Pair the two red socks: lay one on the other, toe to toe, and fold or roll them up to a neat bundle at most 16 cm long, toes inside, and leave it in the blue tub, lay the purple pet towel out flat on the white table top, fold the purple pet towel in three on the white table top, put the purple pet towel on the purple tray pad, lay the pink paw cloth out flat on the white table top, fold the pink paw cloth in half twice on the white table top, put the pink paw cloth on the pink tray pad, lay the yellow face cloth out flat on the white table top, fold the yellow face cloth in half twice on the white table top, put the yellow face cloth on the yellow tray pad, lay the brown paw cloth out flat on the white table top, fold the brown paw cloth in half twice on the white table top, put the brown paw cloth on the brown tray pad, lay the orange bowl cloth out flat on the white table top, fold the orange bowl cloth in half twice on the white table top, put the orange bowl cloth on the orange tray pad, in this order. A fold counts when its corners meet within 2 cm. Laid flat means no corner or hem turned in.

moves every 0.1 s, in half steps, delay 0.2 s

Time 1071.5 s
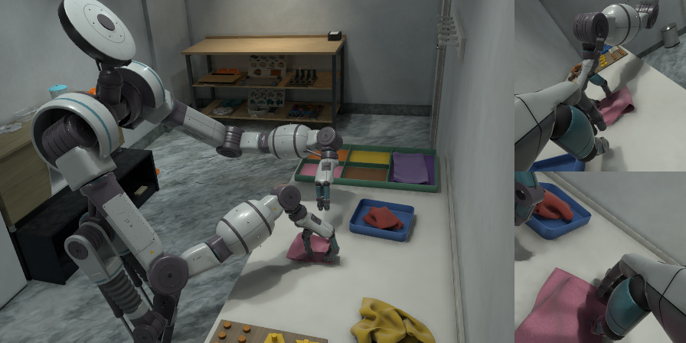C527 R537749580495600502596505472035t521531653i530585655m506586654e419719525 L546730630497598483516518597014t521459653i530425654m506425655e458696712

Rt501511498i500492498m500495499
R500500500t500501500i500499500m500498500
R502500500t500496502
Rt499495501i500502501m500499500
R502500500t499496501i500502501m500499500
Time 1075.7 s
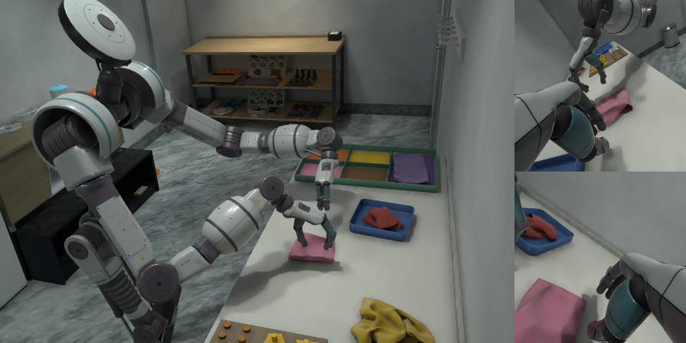C527 R533732573513599497595487473058t521519653i530597654m506597654e413718516 L546730630497598483516518597014t521459653i530425654m506425655e458696712

R502500498500494502500t500501500i500499500m500499500 L500500488t500501500i500499500m500499500
R505502495501488504500t500503500i500498500 L497500474500502500500
R509504492501482508500t500504500 L497502458t500503500i500497500m500497500
R509506492500476510500t501509500i500495500m500498500 L495504450498504500500t500501500i500499500m500499500
R511510492500470510500t500502500i500498500m500497500 L495508446498504500500t500504500i500496500m500496500
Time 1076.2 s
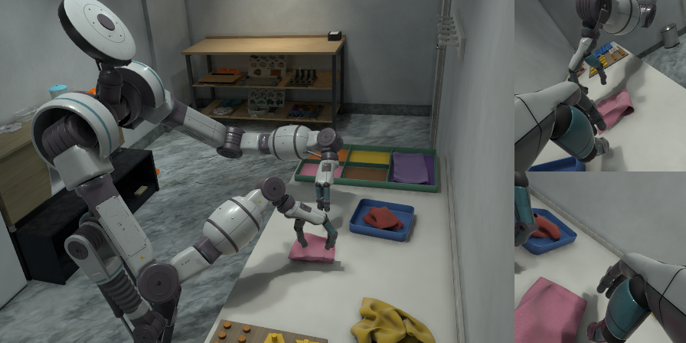C527 R534733572510599497597490480056t521520653i530597654m506597654e414717514 L546730625497598482517518597016t521460653i530424654m506423655e459696709

R509514492502468510500t500503500i500497500m500498500 L493510446498504500500t500501500i500499500m500499500
R509518494502468512500t501512498i500491499m500495499 L493514450498504500500t501504500i500496500m500496500
R510518496502468512500t500501500i500497500m500498500 L494514452498504500500t501501500i500499500m500499500
R510522496502468512500t500501500i500497500m500496500 L494518456498504500500t500504500i500496500m500496500
R510524498502470510500t499497501m500496501e517476479 L493520459498504500500t500501500i500499500m500499500
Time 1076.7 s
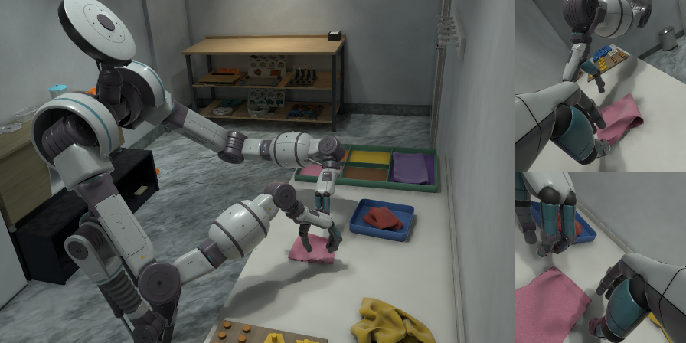C527 R536737571500600498600500508039t522531652i530588654m506592654e417711507 L544733611495598481520520596024t521464653i530420654m506419655e461699700

R508528501501480508500t500505500i500496500m500499500 L493528463t500504500i500496500m500496500
R507532503501490504500t500499500i500499500m500499500 L494534467t500504500i500496500
R503536506502496502500t500502500i500499500m500498500 L495542472i500497500
R503534504t500498500i500501500m500498500 L497542480
R502526500 L498536486
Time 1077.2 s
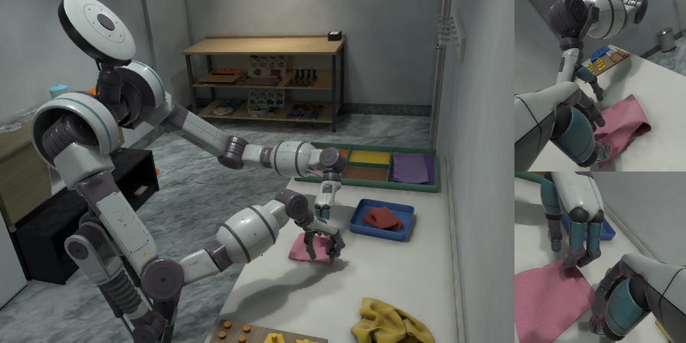C527 R538745571495600498597506524039t522529653i530587654m506589654e420709506 L543741602495598480522520595033t521469653i530415654m506415655e461702693

R500518500 L499528492
R500510500 L500516498
hold
hold
hold
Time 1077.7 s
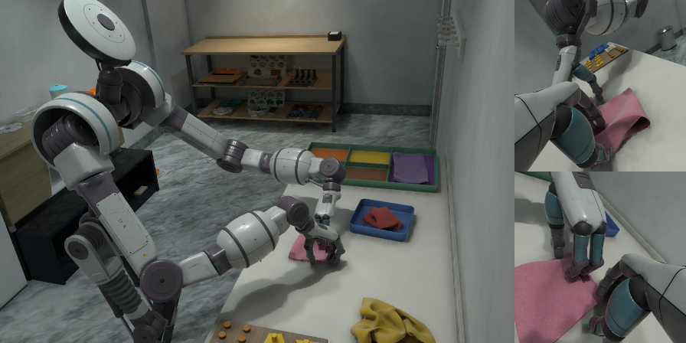C527 R538749571495600499597505524039t522528653i530588654m506588654e419710506 L542747600495598480522520595034t521469653i530415654m506415655e460703691

Ri500501500
hold
Lt500497500i500501500m500503500
Ri500501501 Lt500496500m500501500
Lt501491498i500504499m500503499
Lt500497500i500502500m500503500
L500502502t500499500i501500500m500501500
Lt501491498i500505499m500504499
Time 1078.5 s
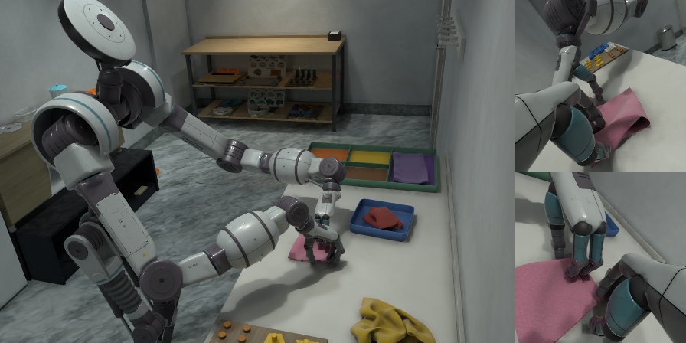C527 R538749571495600499597505524039t522528653i530588655m506588654e419710506 L542747600495598480522520595025t522463653i530418654m506418654e460703691

Ri500502500 Lt500501500i500500501m500502500
Lt500501500i500500501m500501500
Lt500497500i500502500m500502500
Lt501487497i500508497m500504498
Lt501483495i500511496m500506498
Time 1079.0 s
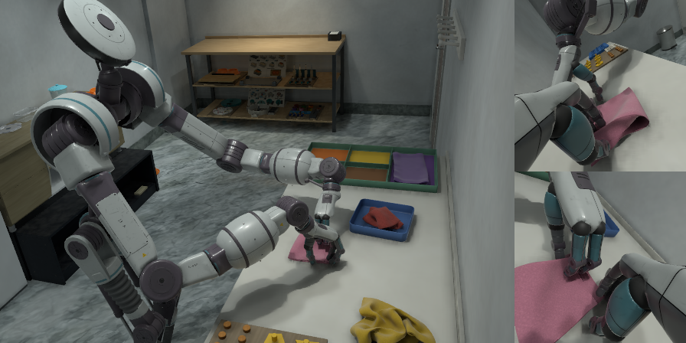C527 R538749571495600499597505524040t522528653i530588655m506588654e419710506 L542748600495598480522520595022t522462653i530419655m506421654e460703691

Lt502478492i500514495m500508497
Lt502482493i500511497m500507498
Lt502484494i499511497m501506498
Lt502483493i499512496m501506498
Lt502482492i499513495m500507498
Lt502481492i500514495m500507498
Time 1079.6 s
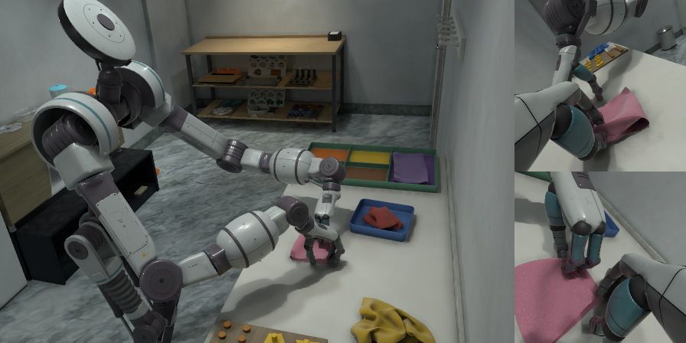C527 R538749571495600499597505524040t522528653i530588655m506588654e419710506 L542747600495598480522520595000t523448650i529428652m506428652e460703691

hold
Lt502480492m501507497
Li499515495
Lm500508497
Ri500501500 Lt502479491
Li500516494m500508497
hold
Lm501508497
Lt502478491
hold
Li500517494
L502500500t502478490m500509496
L502498500t502477490
Ri499500500 L504494499
L506494499i500518493
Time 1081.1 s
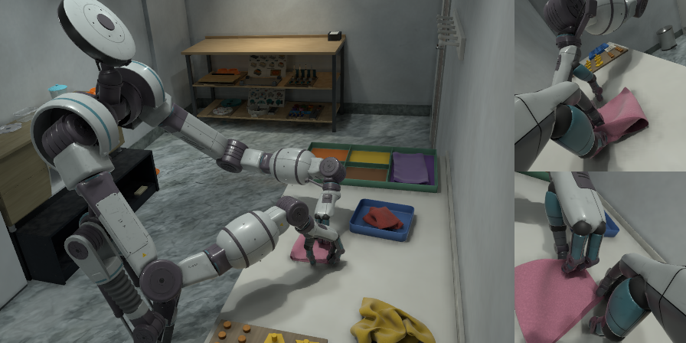C527 R538749571495600499597505524040t522528653i530588655m506588654e419710506 L542747600495598480522520595000t523448651i529428654m506430653e460703691

L508494499m501509496
L506496501
Ri501500500 L508496501
L508496501
L508498501
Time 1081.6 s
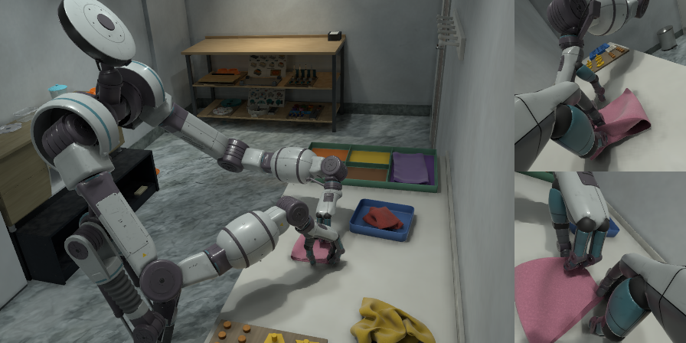C527 R538749571495600499597505524040t522528653i529588655m506588654e419710506 L544746600495598480522520595000t523448651i530428654m506430654e461702690

L508500501
hold
hold
hold
L500500500496500501500
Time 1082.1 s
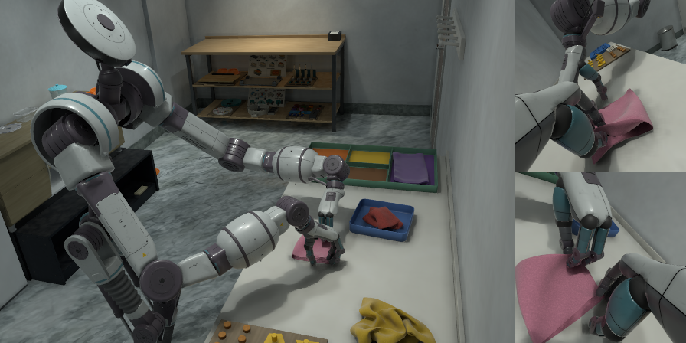C527 R538749571495600499597505524040t522528653i530588655m506588654e419710506 L546746600495598480522521595000t523448651i530428654m506430654e462701690

L500502500492500501500
L500502500486500502500
L502502500482500503500
L504502499480500503500
L502504498481500505500
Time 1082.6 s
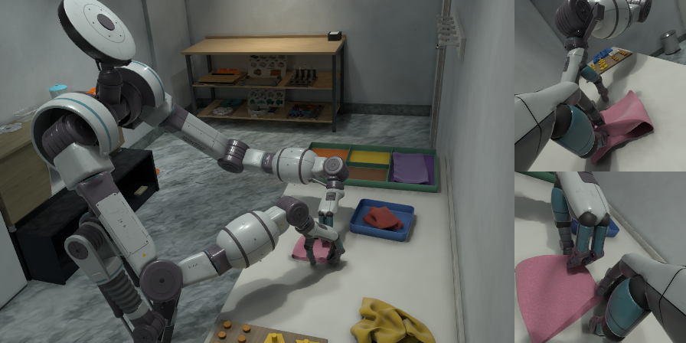C527 R538749571495600499597505524040t522528653i530588655m506588654e419710506 L546746600493596471522529593000t523448651i530428654m506430653e461703689

L502504498483500505500
L502504498482500503500
Ri499499500 L502502498486500502500
L500502498490500504500
L502500498494500501500
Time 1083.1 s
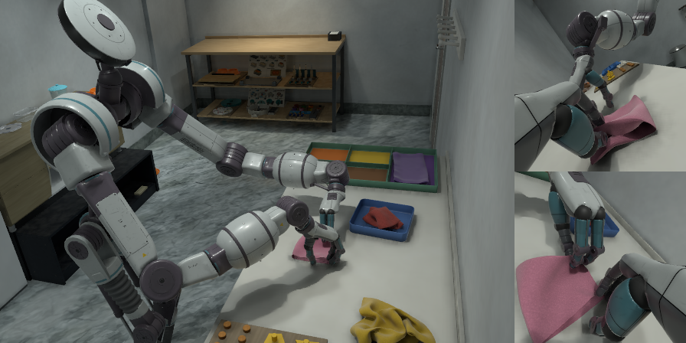C527 R538749571495600499597505524040t522528653i530588654m506588654e419710506 L546746599490590457520544588000t523448651i530428654m506430653e459705687

L500502500
L500500500500500500500
hold
Ri501500500
hold
R500500500t500498500i501502500m500502500
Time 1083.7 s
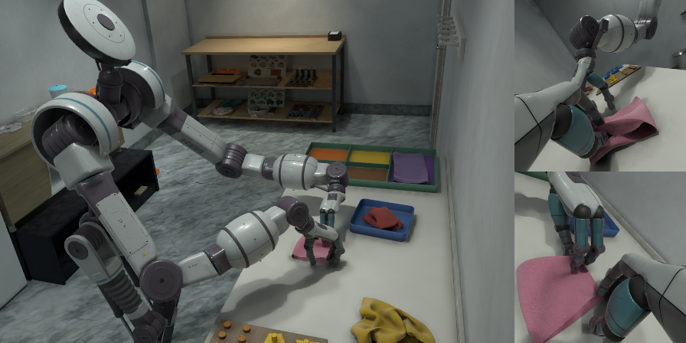C527 R538749571495600499597505524039t522528653i530588654m506588654e419710506 L546746598489588454520547586000t523448651i530428654m506430653e459706686

R502494500
R504486497t500498500i500504500m500502500
R502478500500506500500t500495500i500506500m500504500
R496478503500514500500t500498500i500502500m500502500
R489480508500520500500t500495500i500504500m500505500
R484484513500524500500t500498500i500501500m500502500
R480488516498526500500t500495500i500504500m500505500
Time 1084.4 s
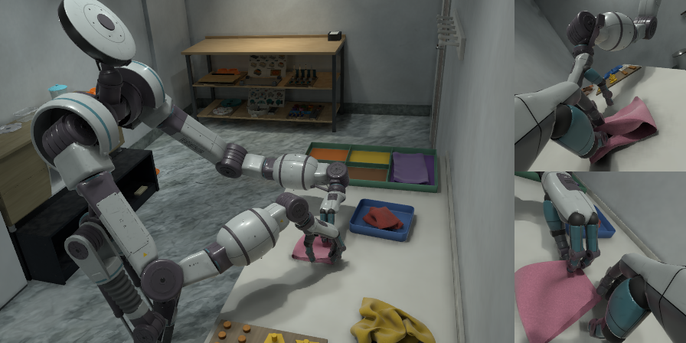C527 R538745571495600500598505517049t521524653i530593654m506592654e419710507 L546746598489588454520547586000t523448651i530428654m506430653e459706686

R479494518498526500500t500498500i500501500m500501500
R477496522498526498500t500495500i500504500m500504500
R476500527500526498500t500499500i500501500m500501500
R473500529500526498500t500496500i500504500m500504500
R475500531498524498500t500499500i500501500m500501500
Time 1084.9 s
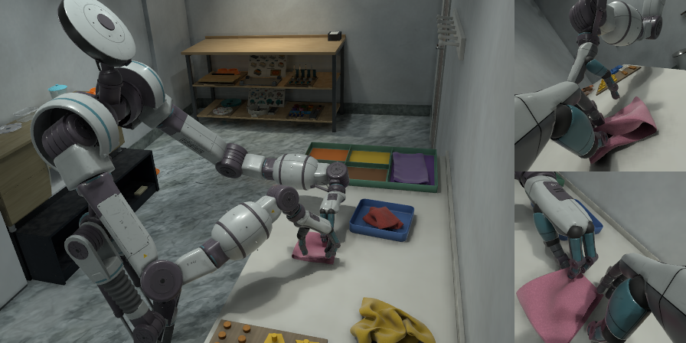C527 R533742576496600501600504494058t521519653i530597654m506597654e416716514 L546746598489588454520547586000t523448651i530428654m506430653e459706686

R479500528498520500500t500495500i500504500m500504500
R483500521498514500500t500493500i500507500m500506500e501508520
R492500512498508500500t500490500i500510500m500510500
Rt500489500i500511500m500511500
hold
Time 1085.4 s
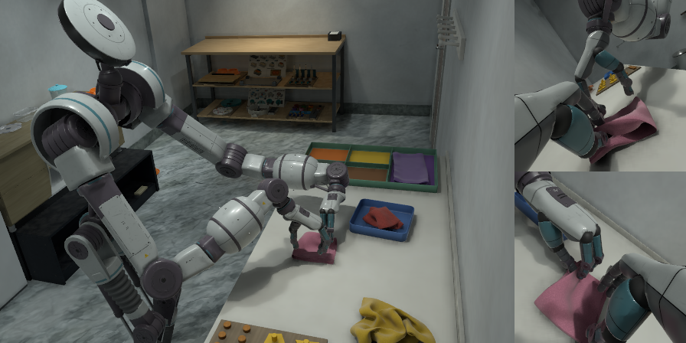C527 R527742583497600501597503476070t521513653i530603655m506603655e415719521 L546746598489588454520547586000t523448651i530428654m506430653e459706686

hold
Rm500501500
hold
R498500500500498498500t501504500i499498500m500498500
R486500500499494492500t501507500i499495500m500495500
R474500501498490486500t500508500i500493500m500493500
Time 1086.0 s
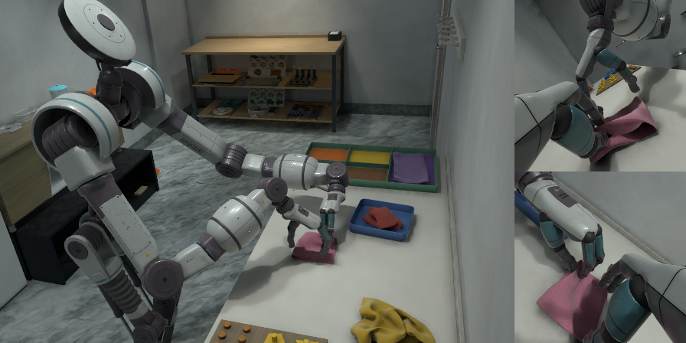C527 R527742583497600501597503476089t521503653i530612655m506612654e415719521 L546746598489588454520547586000t523448651i530428654m506430653e459706686

R472504501497492482500t500506500i500491500m500492500
R478506502497496482500t500506500i500494500
R486508502497500484500t500508500i500493500m500493500
R490508502498500486500t500510500i500495500m500492500
R494510501499500492500t500504500i500495500m500495500
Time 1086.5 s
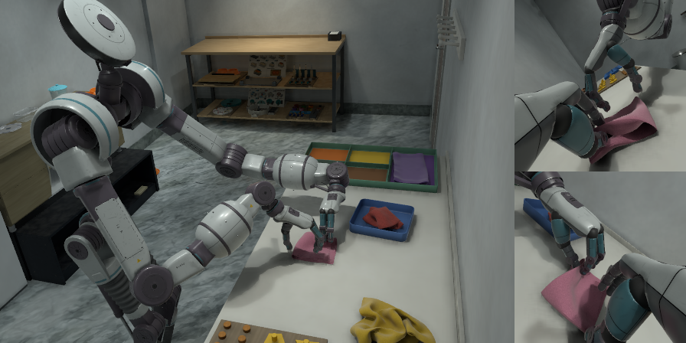C527 R522743583510599498598490481069t522513653i530602655m506603655e405722516 L546746598489588454520547586000t523448651i530428654m506430653e459706686

R498512500t500503500i500495500m500495500
R504512499t500503500i500495500m500496500
R506512499t500503500i500498500m500498500
R506512499t501513499i500492499m500495499
R506510499t500501500i500499500m500499500
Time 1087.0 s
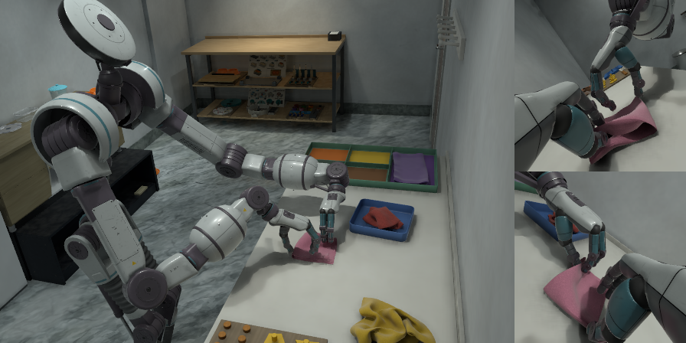C527 R522745583515599497597485481053t522521653i530594655m506594655e403723516 L546746598489588454520547586000t523448651i530428654m506430653e459706686

R504508499t500505500i500495500m500497500
R504506499t499495501i500503501m500502501
R502506500i500502500m500501500
R502506500
R500504498t500498500
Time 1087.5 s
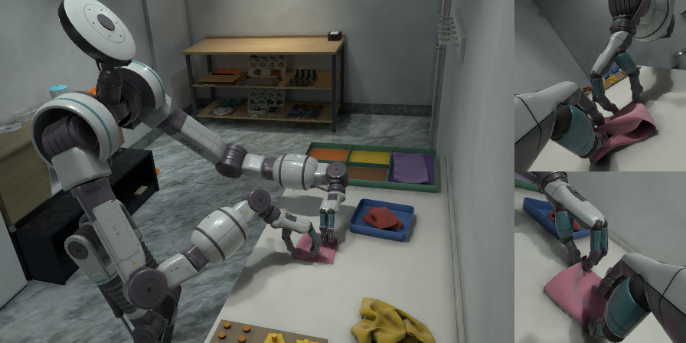C527 R523747583515599497597485481046t522526653i530591655m506592655e403723516 L546746598489588454520547586000t523448651i530428654m506430653e459706686

R500502498e501496494
hold
hold
L500502500
hold
